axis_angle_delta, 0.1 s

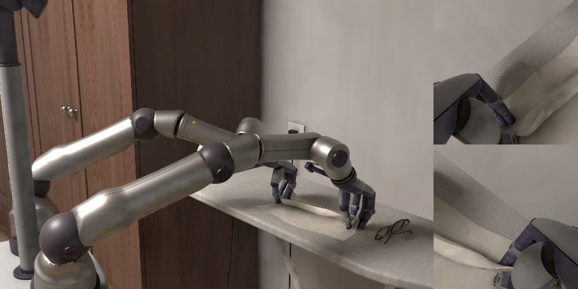R 763 -313 896, 1 0 -100, 99 13 1, 0, tips 17 36 137, 22 52 137, 6 51 137, -12 53 134. L 711 -63 897, 1 0 -100, -99 -12 -1, 16, tips 16 -30 138, 23 -60 139, 5 -65 138, -13 -62 134. Camera -211 -1342 1488, 46 85 -26, 88 -48 -1

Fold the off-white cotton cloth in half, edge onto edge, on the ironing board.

right position: 0.1 0.0 -0.3; rotation: 0.88 -0.40 0.27 0.1; thumb: 0.2 2.0 -0.6; index: -0.1 -1.0 -0.4; middle: 0.0 -0.3 -0.2; ring: 0.0 0.0 0.0
left position: 0.1 0.0 -0.3; rotation: 0.81 0.55 -0.21 0.2; gripper: 0.0; thumb: 0.0 -0.2 -0.1; index: -0.1 0.6 -0.1; middle: 0.0 0.5 0.0; ring: 0.0 0.5 0.0
